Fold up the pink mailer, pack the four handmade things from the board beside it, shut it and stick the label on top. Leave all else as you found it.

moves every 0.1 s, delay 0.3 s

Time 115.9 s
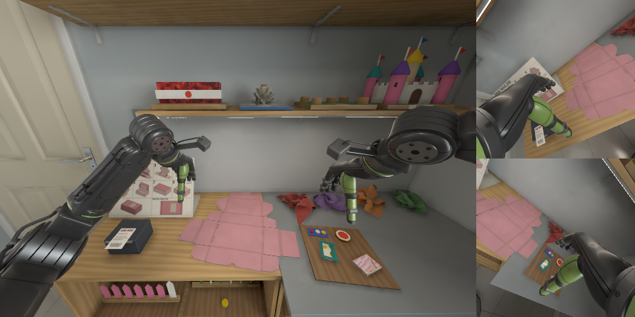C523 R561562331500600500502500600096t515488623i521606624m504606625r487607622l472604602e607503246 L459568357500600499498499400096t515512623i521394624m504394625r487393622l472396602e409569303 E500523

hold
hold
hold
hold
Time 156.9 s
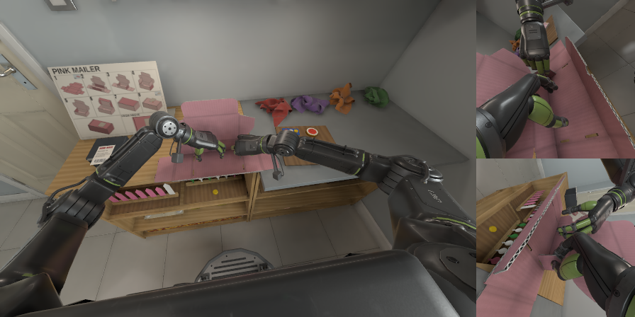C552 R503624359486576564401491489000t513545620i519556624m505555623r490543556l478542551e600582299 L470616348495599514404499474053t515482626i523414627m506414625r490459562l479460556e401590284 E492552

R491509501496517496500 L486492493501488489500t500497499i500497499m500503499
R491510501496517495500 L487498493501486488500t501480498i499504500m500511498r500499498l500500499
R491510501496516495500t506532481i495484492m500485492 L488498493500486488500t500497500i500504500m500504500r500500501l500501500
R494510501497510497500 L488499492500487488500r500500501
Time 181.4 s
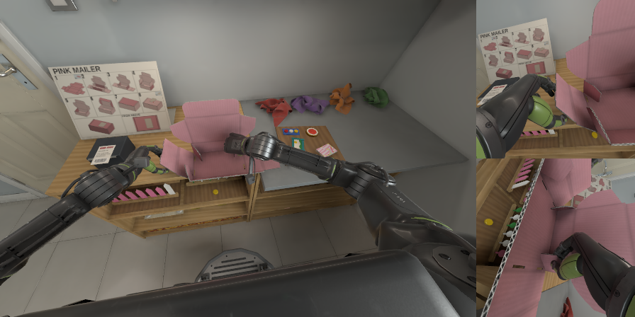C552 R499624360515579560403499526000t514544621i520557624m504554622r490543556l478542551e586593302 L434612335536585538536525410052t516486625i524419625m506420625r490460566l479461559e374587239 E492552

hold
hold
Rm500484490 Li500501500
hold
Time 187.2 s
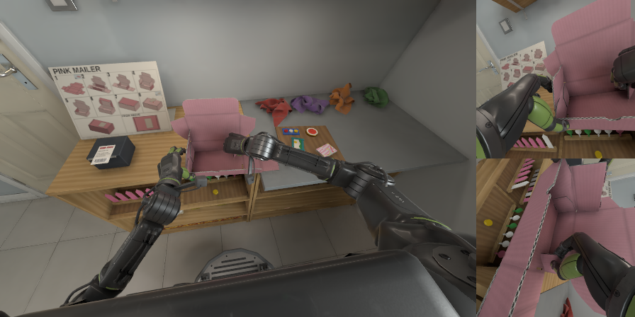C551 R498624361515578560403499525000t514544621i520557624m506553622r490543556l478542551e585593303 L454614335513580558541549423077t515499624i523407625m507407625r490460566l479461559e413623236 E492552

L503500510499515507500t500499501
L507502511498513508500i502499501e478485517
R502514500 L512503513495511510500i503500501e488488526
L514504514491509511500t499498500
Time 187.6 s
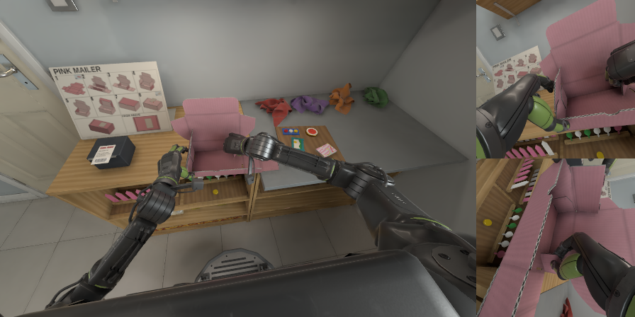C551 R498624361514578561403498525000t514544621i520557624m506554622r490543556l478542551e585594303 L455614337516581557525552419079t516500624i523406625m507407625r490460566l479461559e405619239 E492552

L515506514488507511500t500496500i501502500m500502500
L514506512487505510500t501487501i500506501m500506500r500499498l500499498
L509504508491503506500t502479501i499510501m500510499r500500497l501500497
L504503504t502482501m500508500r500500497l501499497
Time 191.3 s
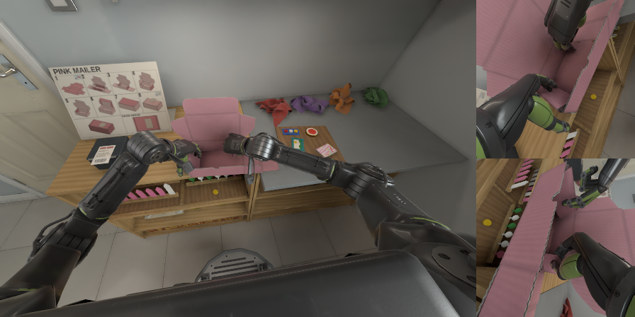C551 R498624361514578561403498525000t514544621i520557624m506554622r490543556l478542551e585594303 L453620340486599507450499414085t515503625i523403626m505403626r490460566l479461559e398603268 E492552

L494501504501517500500
L494501504502517501500
L495501504502517501500
L495502504501517501500m500502501
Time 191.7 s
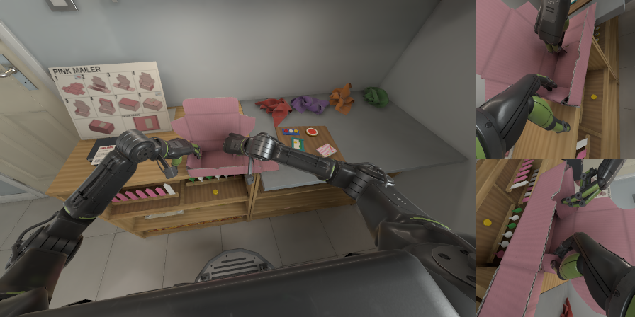C551 R498624361514578561403498525000t514544621i520557624m506554622r490543556l478542551e585594303 L451620341487598513429500429086t515503625i523403626m506402625r490460566l479461559e393600266 E492552

L495502504501517501500
L495502505502516501500
L495501506502516501500
L496501506501517501500m501503500
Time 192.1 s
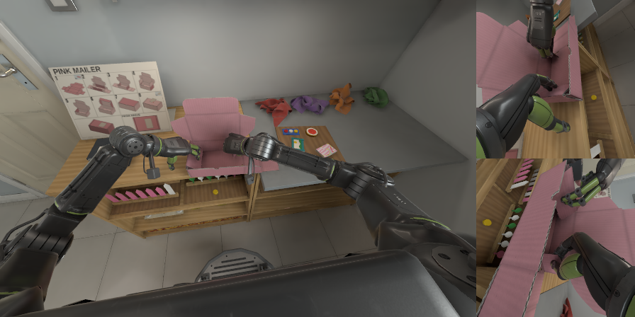C551 R498624361514578561403498525000t514544621i520557624m506554622r490543556l478542551e585594303 L448620342490598519413501450086t515503625i523403626m506402625r490460566l479461559e390597266 E492552

L497501506501517501500
L497501506502516501500
L498501504501510501500i501502500
hold
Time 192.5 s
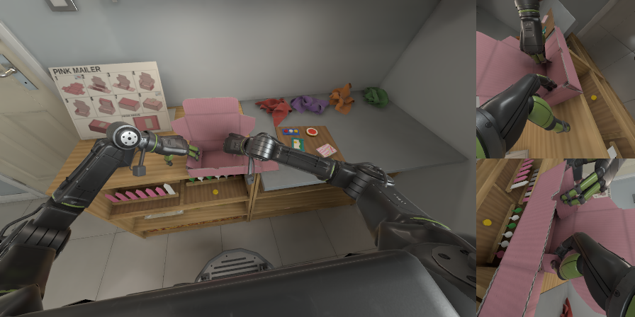C551 R498624361514578561403498525000t514544621i520557624m506554622r490543556l478542551e585594303 L447621345494597524403501474086t515503625i523402626m506402626r490460566l479461559e390595269 E492552

Li501503500m500502500
hold
Lt500496500i500502500m500501500
Li500501500m499500500
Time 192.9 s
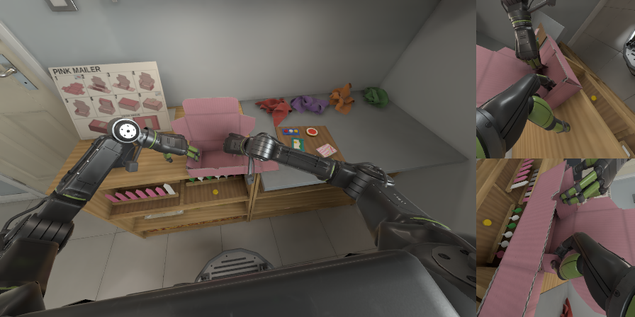C551 R498624361514578561403498525000t514544621i520557624m506554622r490543556l478542551e585594302 L446621346497597526401500489086t515503625i524402625m507403625r490460566l479461559e391593271 E492552

Lt500496500
Lt500496500
L500500501t500496500
Lt500496500m501500500
Lt500496500i500506501m500503500
Lt500495500i500507501m500504500r500500499l500500499
Lt500495500i500508501m500506500r500500498l500500498
Lt500495500i500508501
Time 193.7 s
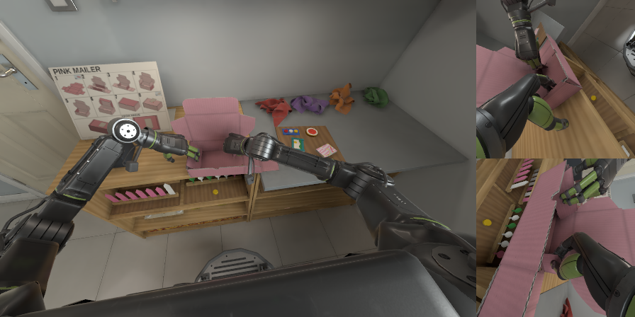C551 R498624361514578561403498525000t514544621i520557624m506554622r490543556l478542551e585594302 L446621346497597526401500489078t515495625i524401625m506403625r490460566l479461559e391593271 E492552

Lt500496500i500508501m500506500
Lt500497500
Li500507500r500500499
L501501501500501502500
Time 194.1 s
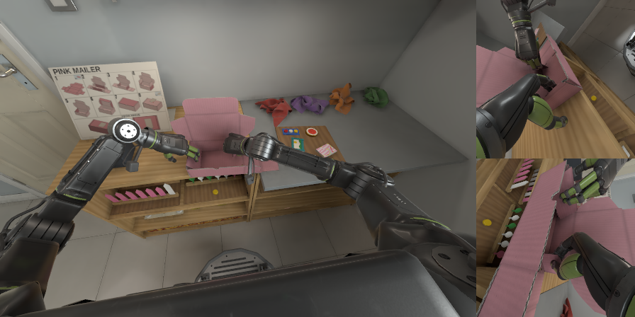C551 R498624361514578561403498525000t514544621i520557624m506554622r490543556l478542551e585594302 L446621346497597526401500489068t515489625i524405625m506406625r490460564l478461558e391594271 E492552

L505502502500502503500
L507503502500502503500
L508503502500502502500t500496500i500507501m500505500l501500499
L508503503500502502500
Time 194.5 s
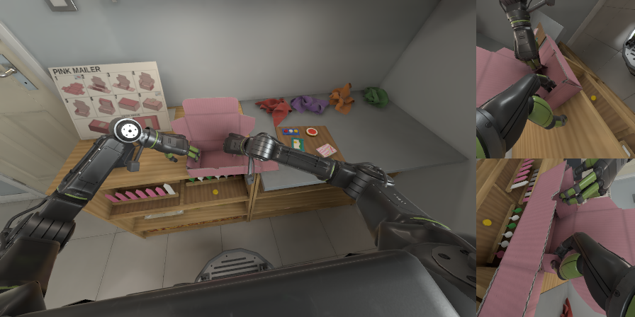C551 R498624361514578561403498525000t514544621i520557624m506554622r490543556l478542551e585594303 L447621346496597526401499490063t515487625i524408625m506410625r490460563l478461557e391593272 E492552

L508503503500502503500t500495499i500505500m500504500
L506503502t500496500i500505500m500504500
L504503501t500496499i500505499m500504499
L503504501t500496500i500505500m500504500
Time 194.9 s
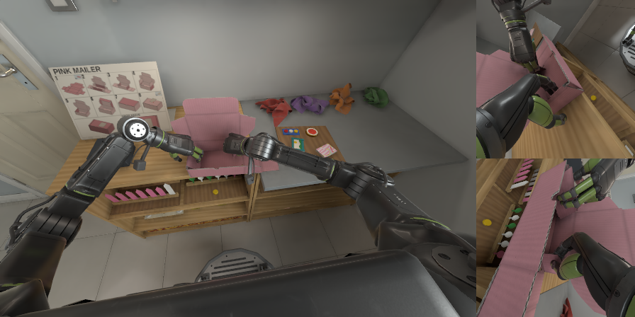C551 R498624361514578561403498525000t514544621i520557624m506554622r490543556l478542551e585594303 L450622347494596526400495493054t515484625i524415626m506415625r490460563l479461557e394594274 E492552

L503505500t500496500i500505500m500504500
L501505500t500496500i500504500m500504500
R502512499 L500505500t500496500i500505500m500504500
R503505499 L499505501t500496499i500505500m500504500
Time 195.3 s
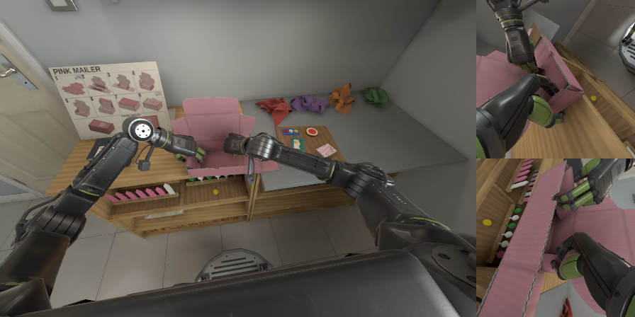C551 R498624361514578561403498525000t514544621i520557624m506554622r490543556l478542551e585594303 L452624347493596526400494493044t515479624i524420625m506419625r490460563l479461557e395594275 E492552

R503498500 L499505501t500496499i500505500m500503500
R502497500 L499504500t500497499i500505499m500503499
Lt500498500
L498503499t500498500i500504500m500502500l500500501
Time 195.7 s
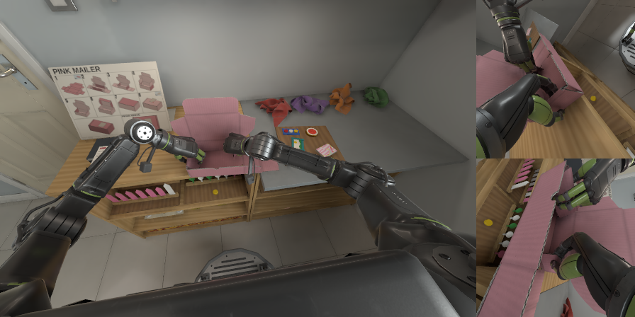C552 R498624360515579560403499525000t515544621i520557624m506554623r490543556l478542551e585593302 L453625347493596526400494494035t516474624i524423625m506424625r490460562l479461556e395595274 E492552

hold
Li499504500m500502500
Lt500498500i499505500m500502500
Lm500502500
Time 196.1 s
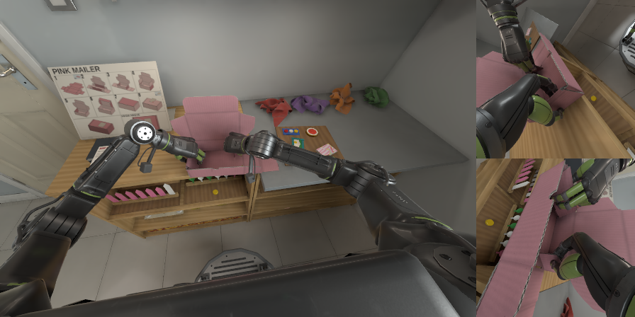C552 R498623360515579559403500525000t515544621i520557624m506554623r490543556l478542551e585593303 L453625347493596527400494494030t516471623i524425625m506427624r490460561l479461557e395595274 E492552

Lt500498500m500502500
Li500505499m500503500
hold
hold
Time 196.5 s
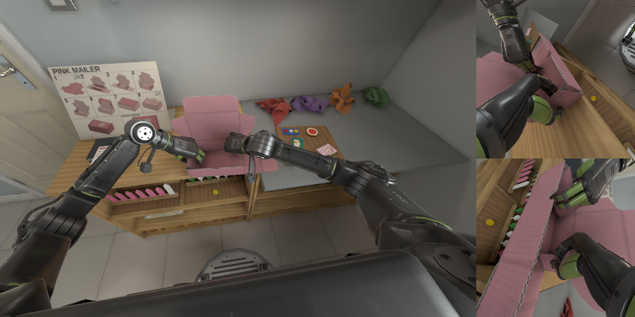C552 R498623360515579559403500525000t515544621i520557624m506554623r490543556l478542551e585593302 L453625347493596527400494494027t516469623i523426626m506428625r490460561l479461557e395595274 E492552

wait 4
Rt505531481i500482492m498484490
hold
hold
hold
L498504499498500500500
L498505500496500500500
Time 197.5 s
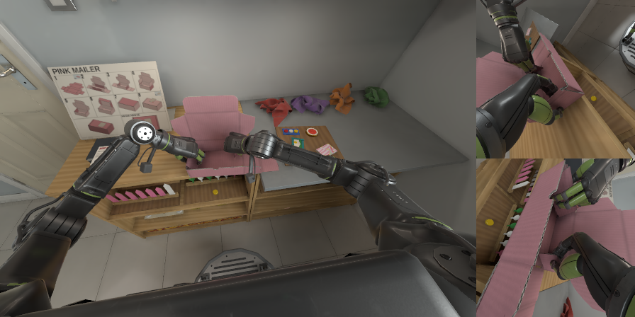C552 R499623360515579559403500525000t516544621i522557624m507554623r490543556l478542551e585593302 L453625347493596527400494494026t516469623i524427625m506429625r490460561l479461557e395595274 E492552

L497505500496500500500
L497506500496499500500
Lt500497499i500505499m500502499
hold
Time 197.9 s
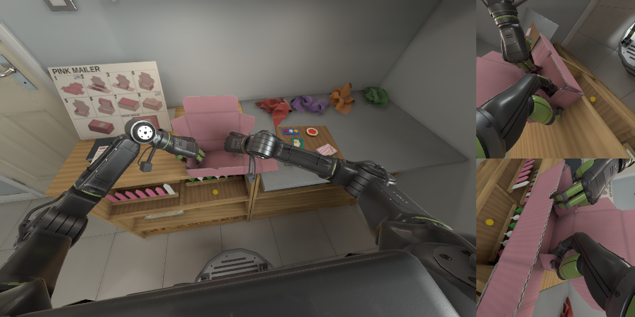C552 R499623360515579559403500525000t516544621i522557624m507554623r490543556l478542551e585593303 L453626347493597524400495494026t516469623i524427625m506429625r490460560l479461557e396595275 E492552

Li500504500
Lt501496499i499504500
Lt501494499i499505500m500502500
Lt501493499i499506499m500503500l500500499
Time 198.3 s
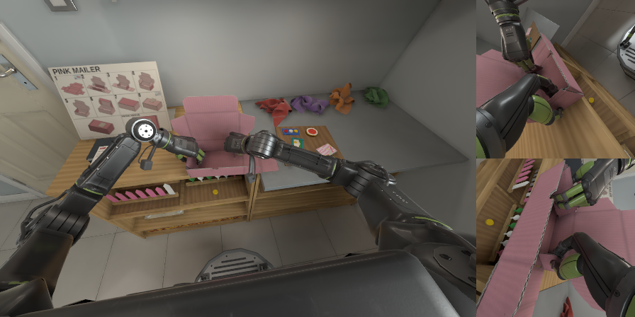C552 R499623360515579559403500525000t516544621i522557624m507554623r490543556l478542551e585593303 L453626347493597522400495493025t515469623i524428625m506430624r491459560l479461557e396595276 E492552

Lt501492498m500504499r499500502
Lt501490497i500507498m500505499
Lt501489497i500508499
L497505500498500500500t501488497m500505499r500500502
Lt502487496i499508498m500505498
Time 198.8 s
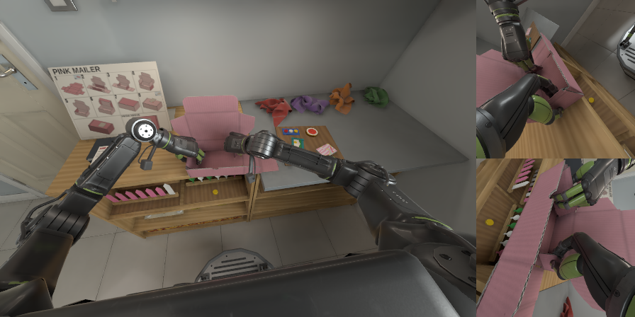C552 R499623360515579559403500525000t516544621i522557624m507554623r490543556l478542551e585593303 L453626347493597522400495493024t515468623i523429626m506431625r490459560l479461556e396595276 E492552

Lt502485495i499509497m500506498l501499499
L497505500499500499500t502484495i499510498m500507498
L497502500501500495500t502483494i499510498r500500501
L498499500502499490500t501487496i499507499m500505499
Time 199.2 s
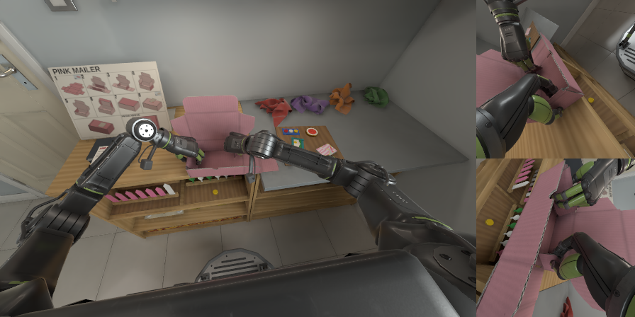C552 R499623360515579559403500525000t516544621i522557624m507554623r490543556l478542551e585593303 L453626347493597522400494494022t515468623i524430626m506432625r490459559l478461556e396594276 E492552

L499497500503499487500t500495499i500502500m500501500
L500495499504500487500t500501500i500498500m500498500
L500496499503500487500t499502500i500497500m500497500
L500499500502500488500i500498499
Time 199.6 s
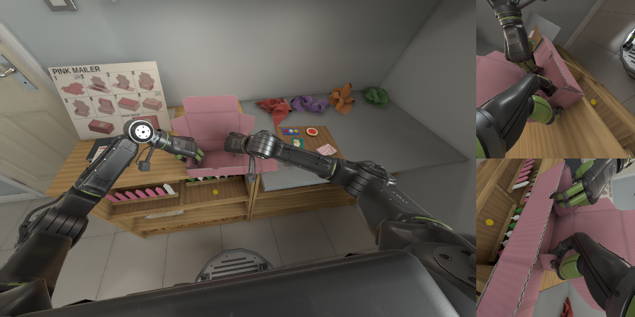C552 R499623360515579559403500525000t516544621i522557624m507554623r490543556l478542551e585593303 L453626347500597524400501494020t516468623i524432625m506433625r490458560l479460555e395596274 E492552

L500502500501500493500
L501503499t500498499
L501505499t500497499i500501500r500500499
L501507499t500496499
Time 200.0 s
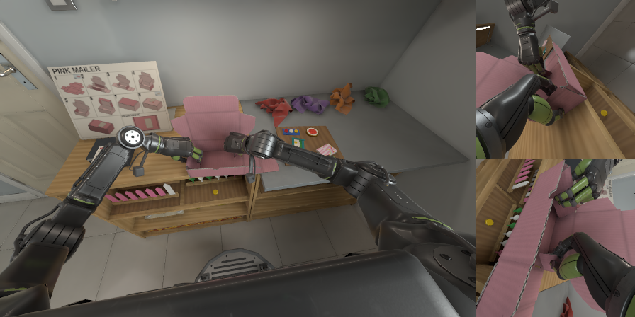C552 R499623360515579559403500526000t516544621i522557624m507554623r490543556l478542551e585593302 L453625347517594528402520494028t516472624i524428625m506430625r490458560l479460555e395599268 E492552

L501509499499500500500m500501499
L501510498t500495499i499501500l500500501
L500510498t500494499r500501501
Lt500493499i500502500
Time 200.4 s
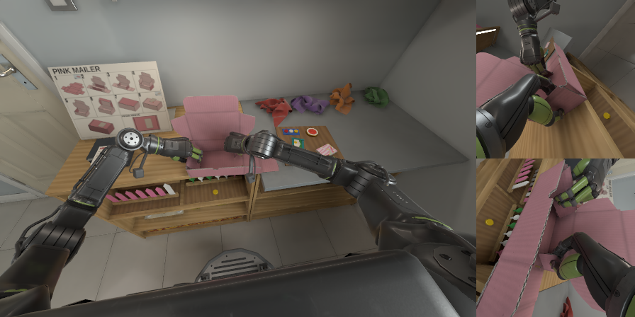C552 R499623360515579559403500526000t516544621i522557624m507554623r490543556l478542551e585593303 L454625347520594529403522494029t515473624i524428625m506430625r490458559l479460555e395600268 E492552

Lt500498500i500501500m500500501r500502508l500501504
Lt500495499i500503499m500502500r500502506l501501502
Lt500493499r500501502l501500498
Rt506531480 Lt500495499r500499499l501499498
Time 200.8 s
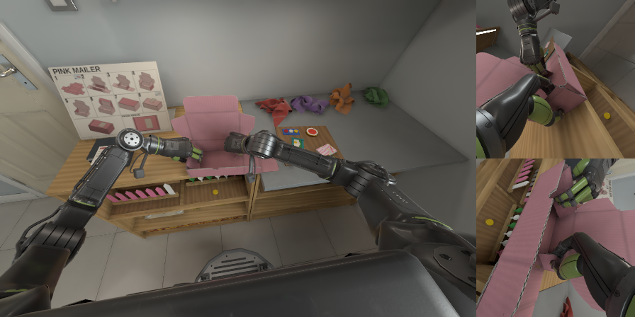C552 R499623360515579559403500526000t516544621i522557624m507554623r490543556l478542551e585593303 L454625348520594529403522494029t515473624i524428625m506430624r490457558l478460556e395600268 E492552

Lt500496499i500502500l501500498
R499501499 L501509498t500497499i500501500l500500499
R499505499 L501504498498501502500t500499500i500500501m500499500r500501501l500501500
R499508499 L500499498498501505500t500501500i500498500m500498500l500500501
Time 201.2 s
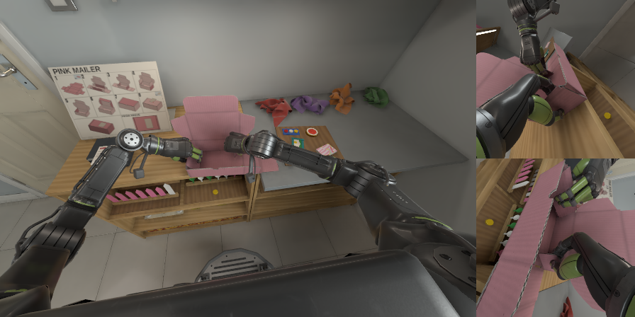C552 R499623360515579559403500526000t516544621i522557624m507554623r490543556l478542551e585593303 L454625348520594529403522494028t515473624i523430624m506431624r490457558l479460556e395600268 E492552

R500511500 L499495499498500508500t500503500i500496500m500496500
R501513500 L497492499499500510500t500501500i500499499m500499500r500500501
R502513499t504531481m498486492 L495492500499500510500t500502500i500499500m500498500
L494494500499500509500t500509500i500494500m500493500r500501502
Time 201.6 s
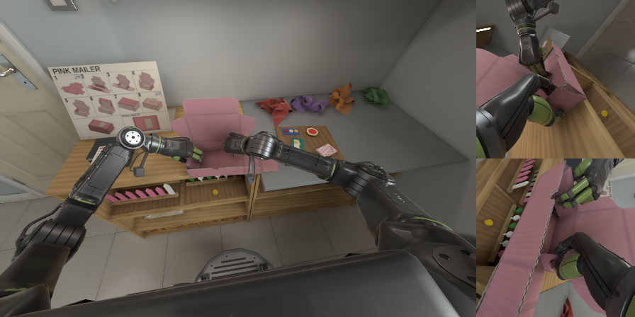C552 R498624360515579560403499525000t517544621i522557624m507554622r490543556l478542551e585593302 L453625347513595527401515494032t515475624i524427625m506429624r490458559l478460556e395598270 E492552

L493495500500500507500t500521500i500479500m500478500r500500502l500500502
L492496500500500505500t500522501i499476499m500474500r500500502
L493498500t500515500i499479498m500486500r500500502l501501502
L494499499499498501500i499488498m500499500r500500502l501500501
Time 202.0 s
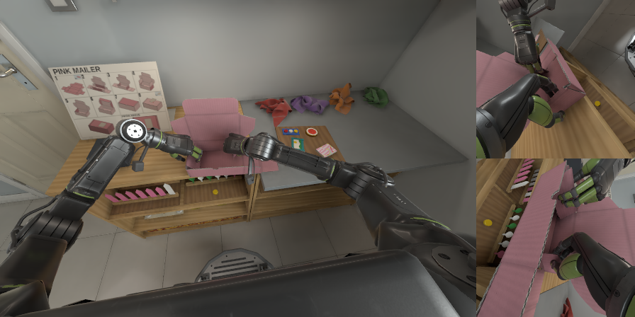C551 R498624360514578560403498525000t515545620i522557624m502553622r490543556l478542551e585594302 L451622347501596526400503494044t515480624i524420625m506422625r490458560l478460556e394595273 E492552

L496499496498492500500r500500502l501500501
L497499495498485499500i501507501m500505500r500500502
L500499494498482499500i501512502m500506500
L502499494498482499500r500501501
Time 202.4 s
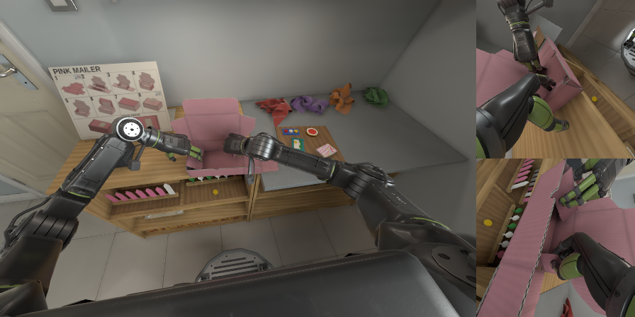C552 R498624360514578560403498525000t515545620i522558624m502553622r490543556l478542551e585594302 L448621347497597526400500492085t515499624i523395623m506403625r490458563l479461559e392594273 E492552

L502500495498482499500i500506501m500508501r500501501
L502500495498482500500i500505501
L503500495498482500500m500508501r500501501
L503501496498482499500i500504500
